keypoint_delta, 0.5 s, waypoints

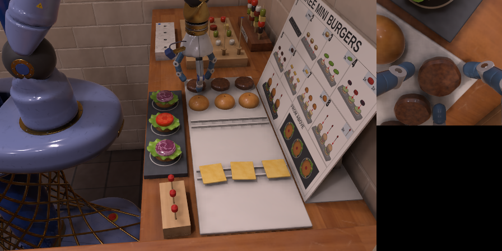R 16 498 792, 0 100 0, -15 0 99, 65, tips 0 -41 146, 35 20 147, -35 21 147. Base. Camera 1435, -1 65 76, 100 2 0

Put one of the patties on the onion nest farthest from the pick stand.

R499512499501500506502500497t500503500i498499500m502499500 B500500500
